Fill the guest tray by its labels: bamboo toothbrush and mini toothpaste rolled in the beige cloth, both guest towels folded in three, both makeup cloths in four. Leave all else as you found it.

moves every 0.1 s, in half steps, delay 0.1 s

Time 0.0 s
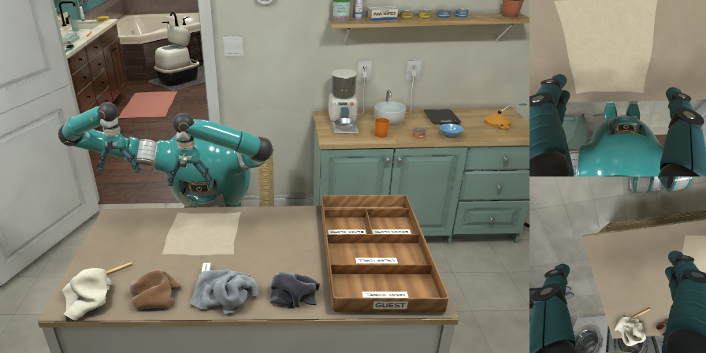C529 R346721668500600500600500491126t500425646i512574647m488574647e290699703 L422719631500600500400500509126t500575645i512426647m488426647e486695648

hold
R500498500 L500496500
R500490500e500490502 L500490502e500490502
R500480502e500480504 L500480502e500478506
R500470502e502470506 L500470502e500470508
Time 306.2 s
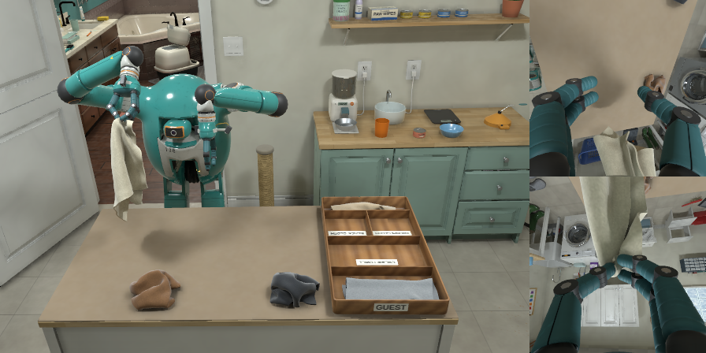C529 R377646610493565424600500491000t500490643i512507645m488507645e316642669 L442693617499597474501474403052t500535646i512466646m488466646e501661672

L496500499501500506500
L493502495502502512500t500499500m500501500
L491504493502502516500i500501500
L489504492503502518500i500500501
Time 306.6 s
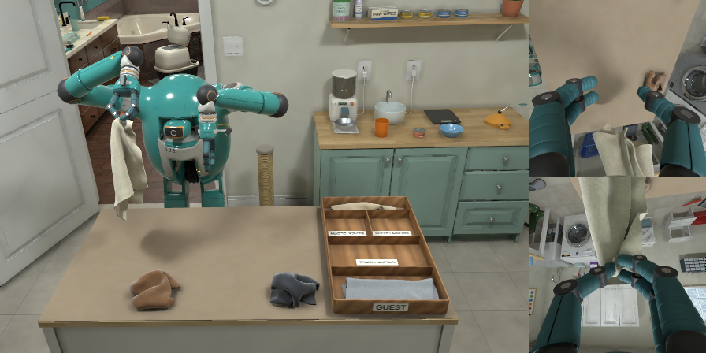C529 R377646610493565424600500491000t500490643i512507645m488507645e316642669 L441693616492597475502475403052t500535646i512466646m488466647e502663672

L486504490503502520500i500501500
L486504490503502524500t500499500
L486504490504502526500
L486506488504502526500
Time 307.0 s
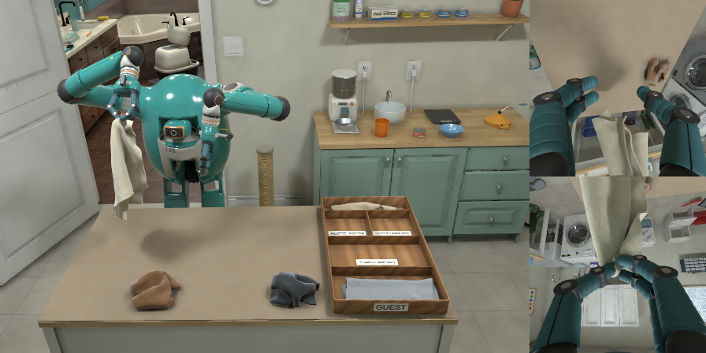C529 R377646610493565424600500491000t500490643i512507645m488507645e316642669 L438694614478595478504478403051t500534646i512466646m488467647e503666672

L484506486504504528500t500496499i500503500m500503500
L482506486504504530500t500499500i500502500m500502500
L482506486504502530500t500496499i500502500m500502500
L482506486503502532500t500499500i500500501
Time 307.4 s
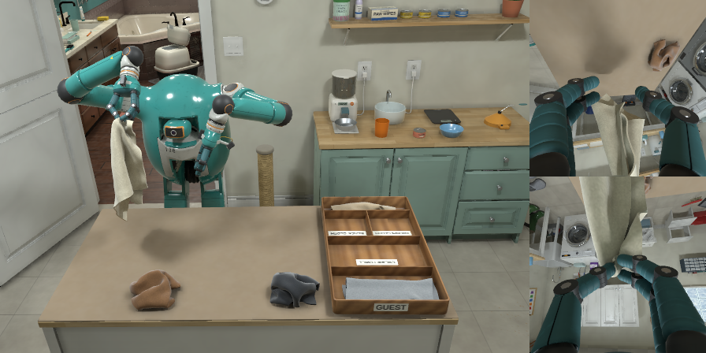C529 R377646610493565424600500491000t500490643i512507645m488507645e316642669 L434695611457589481506482402047t500532645i512468646m488468647e505671673

L480508487503504532500t500500501i500501500
L480510487505504532500t500500501
L478508485505504532500m500501500
L478508485505504534500t500499500
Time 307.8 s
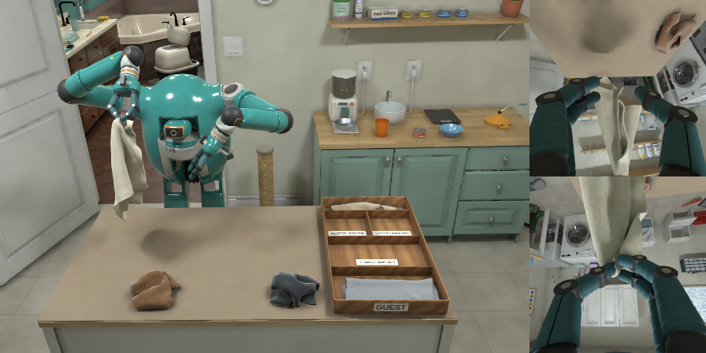C529 R377646610493565424600500491000t500490643i512507645m488507645e316642669 L428697608435574486507487401045t500531646i512469646m488469647e506681673

L478508487505504534500i500501500
L478510487505502532500t500499499i500500501
L478508487504502530500i500502500m500502500
L476508489504502530500i500501500m500501500
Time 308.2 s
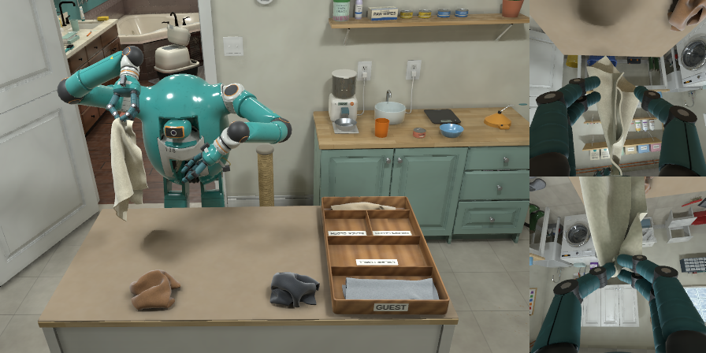C529 R377646610493565424600500491000t500490643i512507645m488507645e316642669 L423698605418557490507493401044t500530645i512469647m488470647e504690673

L476510489504502530500t500496499i500503499m500503499
L474510490504504530500t500501500i500501500m500501500
L475508492504504528500t500497500i500503500m500503500
L475508492504502526500t500500501i500501501m500501501
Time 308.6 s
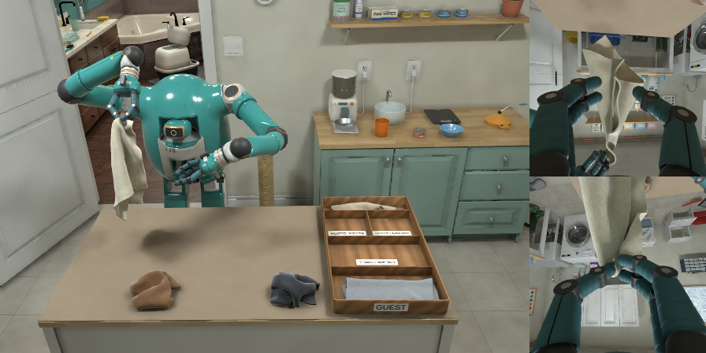C529 R377646610493565424600500491000t500490643i512507645m488507645e316642669 L418699603409540494506497400041t500529645i512471646m488471646e501697672

L475508493503502524500t500497500i500502500m500502500
L473508496501502522500t500500501m500501500
L471508496501500520500
L469508496499500520500t500501500
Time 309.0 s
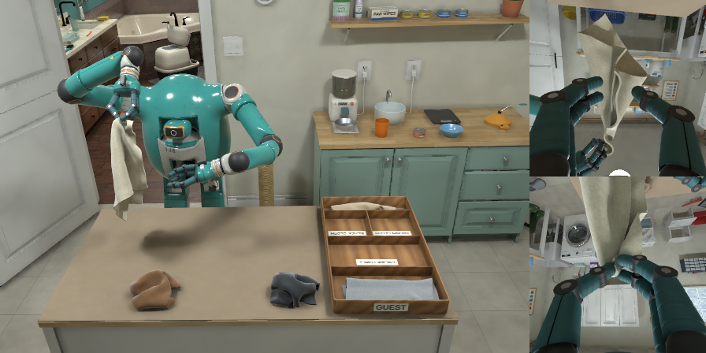C529 R377646610493565424600500491000t500490643i512507645m488507645e316642669 L412701602403524496505500400037t500528645i512473647m488473647e495705672

L465508499499500520500
L464508499499500518500
L464506499499500518500
L468508501500500516500t500499500
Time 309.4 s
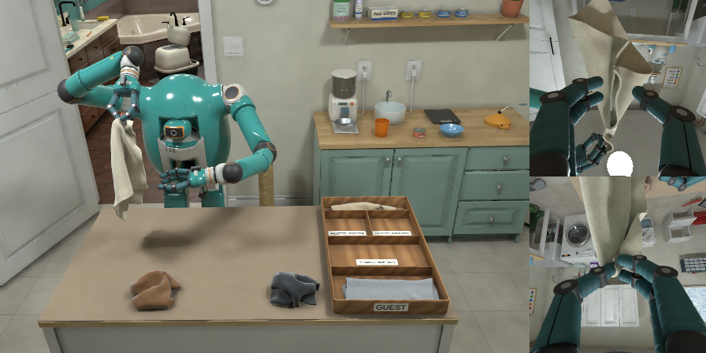C529 R377646610493565424600500491000t500490643i512507645m488507645e316642669 L404702601401509496504500400038t500528645i512473647m488473647e490712672

L474506500500500512500
L480502499499498510500
L488502500
hold
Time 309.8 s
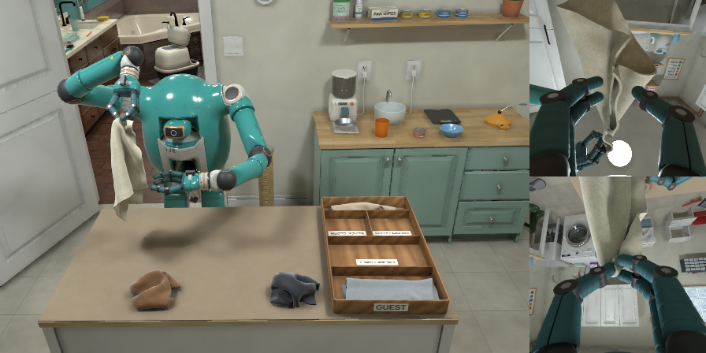C529 R377646610493565424600500491000t500490643i512507645m488507645e316642669 L399703601400500495505500400037t500527645i512473647m488473647e485716672

hold
hold
L494500499t500499500
L484498500t500496499i500503499m500503499
L478496499t500498500i500503500m500503500
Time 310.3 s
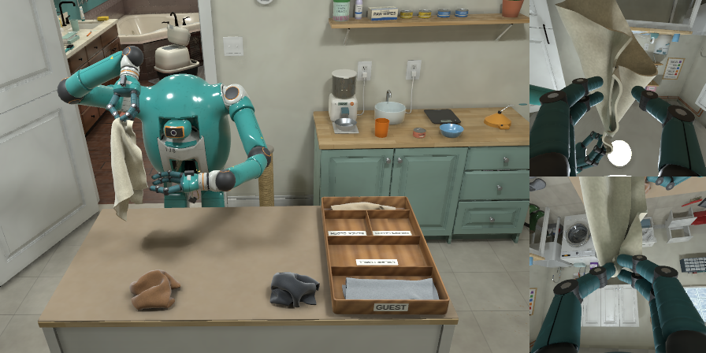C529 R377646610493565424600500491000t500490643i512507645m488507645e316642669 L398703601400500495505500400037t500527645i512473647m488473647e484717672

L474496500t500495499i500504499m500504499
L472496500t500498501i500502501m500502501
L473496498t500497500i500502500m500502500
L479496497t500491497i500507498m500507498
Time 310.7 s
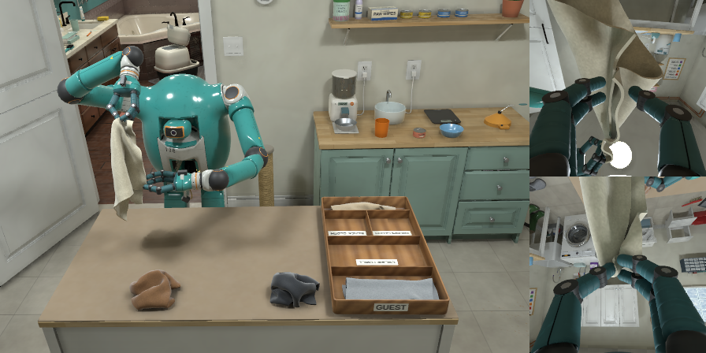C529 R377646610493565424600500491000t500490643i512507645m488507645e316642669 L392702601400500495505500400029t500523645i512476646m488476646e481716671

L484498500t500498500i500502500m500502500
L492500501t500494498i500505499m500505499
L498500500t500505502i500498501m500498501
hold
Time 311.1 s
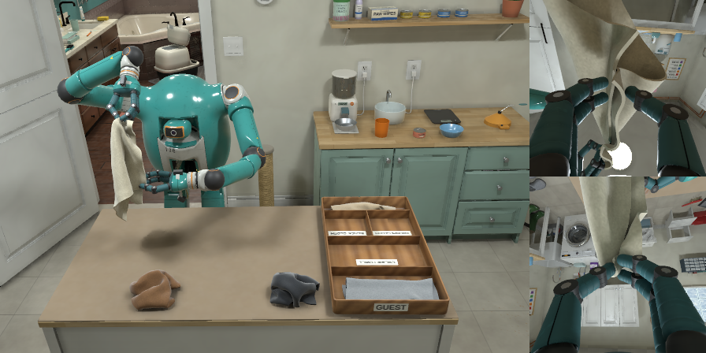C529 R377646610493565424600500491000t500490643i512507645m488507645e316642669 L389701601400500495505500400020t500518644i512481646m488481646e479716670

Li500498501m500498501
Lt500499501i500502501m500502501
Lt500496499i500502500m500502500
Lt500498500
Li500501500m500501500
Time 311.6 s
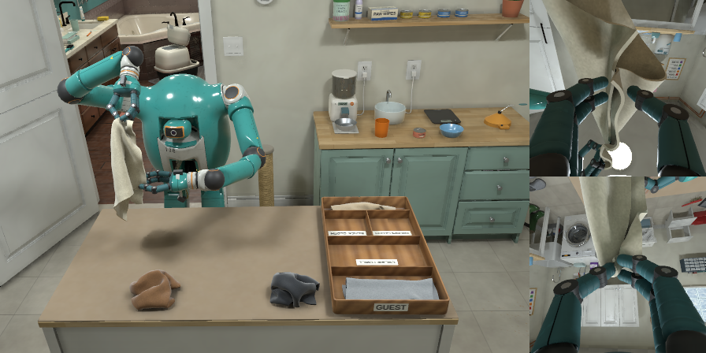C529 R377646610493565424600500491000t500490643i512507645m488507645e316642669 L389701601400500495505500400022t500520645i512481647m488481647e479716670

Lt500498500i500503500m500503500
Lt500496499i500503499m500503499
Lt500498500i500503500m500503500
Lt500495499i500504499m500504499
Lt500498501i500502501m500502501
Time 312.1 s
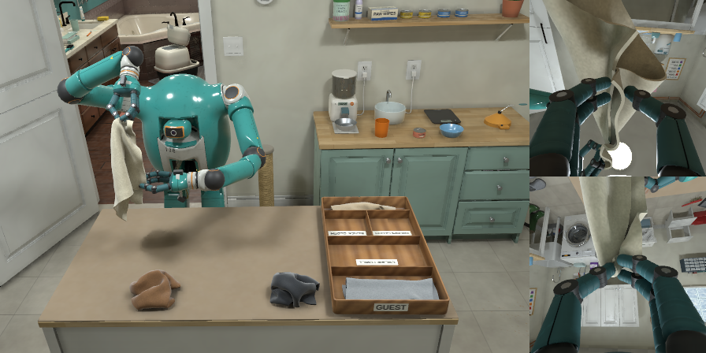C529 R377646610493565424600500491000t500490643i512507645m488506645e316642669 L389701601400500495505500400016t500517645i512484646m488484646e479716670

Lt500497499i500502499m500502499
Lt500491497i500507498m500507498
Lt500486494i500511496m500511496
Lt500486494i500511496m500511496
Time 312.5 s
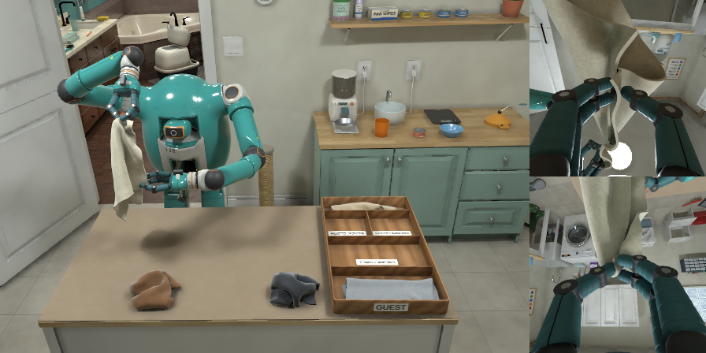C529 R377646610493565424600500491000t500490643i512507645m488506645e316642669 L389701601400500495505500400002t500509643i512490645m488490645e479716670

Lt500485492i500513495m500513495
Lt500484492i500513495m500513495
Lt500483491i500514494m500514494
Lt500482490i500514494
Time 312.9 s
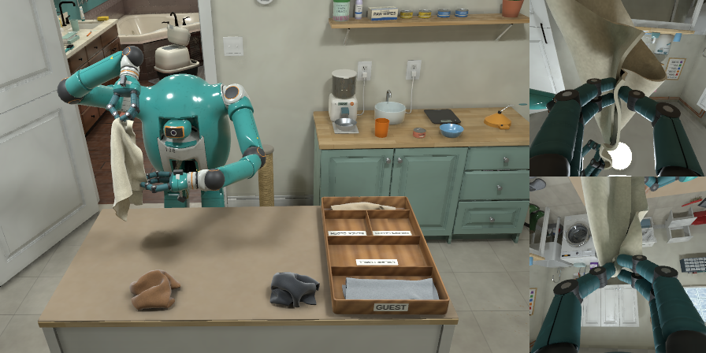C529 R377646610493565424600500491000t500490643i512507645m488506645e316642669 L389701601400500495505500400001t500509643i512491645m488491645e479716670

Lm500514494
hold
hold
hold
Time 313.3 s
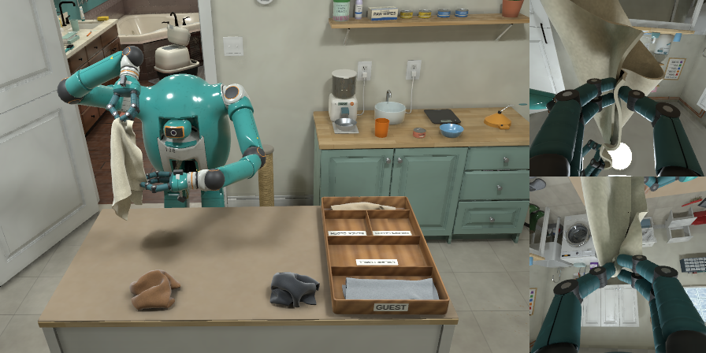C529 R377646610493565424600500491000t500490643i512507645m488506645e316642669 L389701601400500495505500400001t500509643i512491645m488491645e479716670

hold
hold
hold
hold
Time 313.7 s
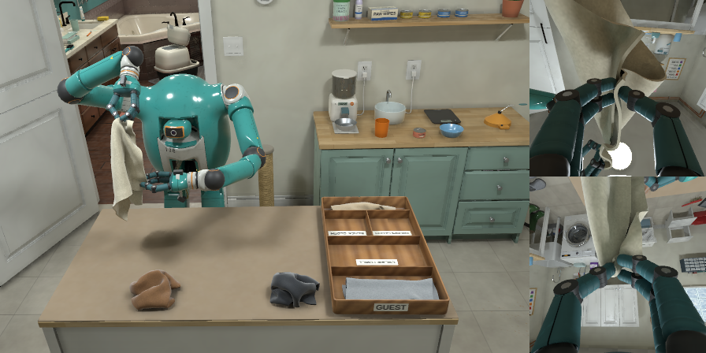C529 R377646610493565424600500491000t500490643i512507645m488506645e316642669 L389701601400500495505500400001t500509643i512491645m488491645e479716670

hold
hold
hold
hold
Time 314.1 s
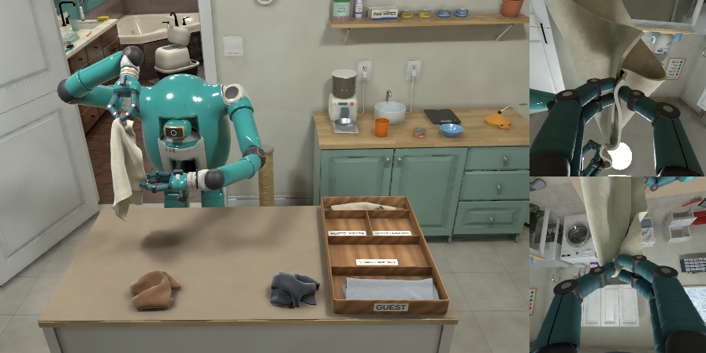C529 R377646610493565424600500491000t500490643i512507645m488506645e316642669 L389701601400500495505500400001t500509643i512491645m488491645e479716670

hold
hold
R496502501 L508494499501500494500
R492502501 L516486500500500488500
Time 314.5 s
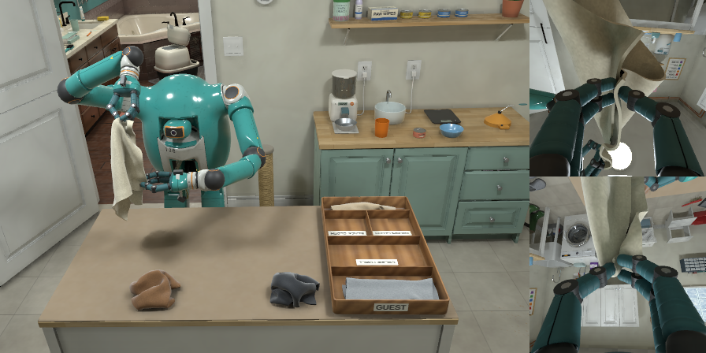C529 R377647610493565424600500491000t500490643i512507645m488506645e316642669 L390701601400502495505501400001t500509643i512491645m488491645e480715670

R488502500 L524480501500498484500
R486504500 L528478500501498480500
R484504500 L532474499503498475500
R484504500 L535470501502498473500
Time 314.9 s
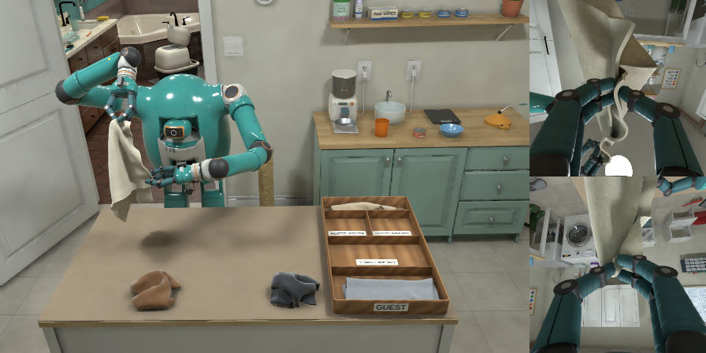C529 R374647610493565424600500491000t500490643i512507645m488506645e314642670 L395697601401515494506500400001t500509643i512491645m488491645e485709669

R484504500 L535472501502498473500
R482506499 L534470499502498471500
R482506499 L532468499502496469500
R484506500 L530466500504496469500
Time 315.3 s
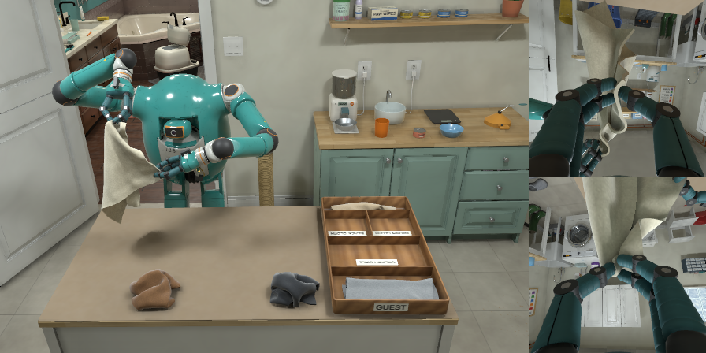C529 R370648610493565424600500491000t500490643i512507645m488506645e310644670 L402691601407535492508500400001t500509643i512491645m488491645e491696667

R486506500 L529466502504498469500
R488508500 L525466503502496471500
R490510499e487502506 L520466501498494472500
R490510497e487502506 L516466502494494473500t500481490
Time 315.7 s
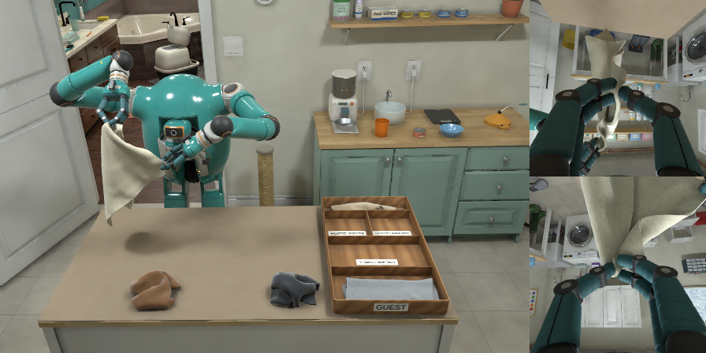C529 R367650609493565424600500491000t500490643i512507645m488506645e307645671 L409684601417555490512500401001t500509643i512491645m488491645e493682666

R490514497502500498500e488506504 L513466504490494475500
R492520497 L511464507488494475500
R492520497502500498500 L511462507488494473500i500515494
R492524497504500497500 L511460507488494473500m500514494
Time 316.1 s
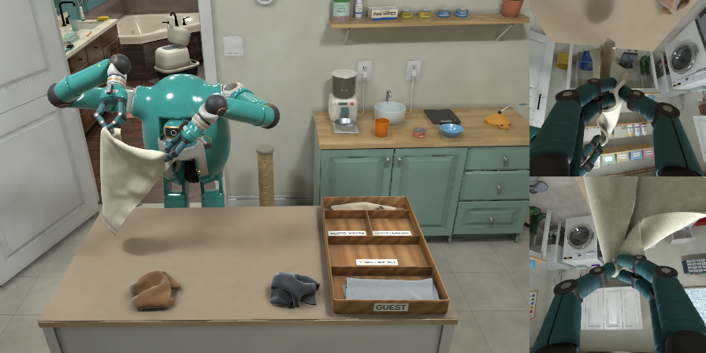C529 R365654609494565425600499491000t500490643i512507645m488506645e304647672 L412676602432571480516488402001t500509643i512491645m488491645e493667666

R492528497504498497500 L507460507488494473500
R493528495503498495500 L507462507488492473500
R493530495505498495500 L507460507488492473500i500515493m500515493
R495530497505498495500 L505460507488494473500
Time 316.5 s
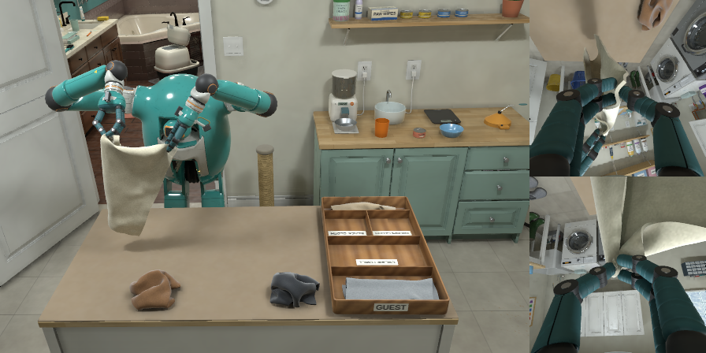C529 R364660608496568427600497492000t500490643i512507645m488506645e301650672 L414668603447580471517477404001t500509644i512491645m488491645e491659667

R495532497505498495500 L503462508488494473500
R495534497 L501464508488494473500
R499536496503498495500 L499464506486494476500t500480489
R505536495505498495500 L495466507486496476500
